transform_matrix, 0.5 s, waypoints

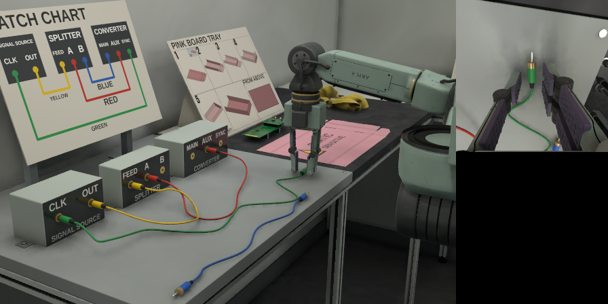R 534 -435 25, -1 1 -100, -100 8 1, 28. Camera 233 886 489, 33 -89 -31, -94 -35 0
matrix: -0.079 -0.997 -0.006 0.534 -0.997 0.079 0.009 -0.435 -0.008 0.007 -1.000 0.025; gripper: 0.028

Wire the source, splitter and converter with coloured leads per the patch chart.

matrix: -0.078 -0.997 -0.004 0.534 -0.997 0.078 0.004 -0.435 -0.004 0.005 -1.000 0.019; gripper: 0.000
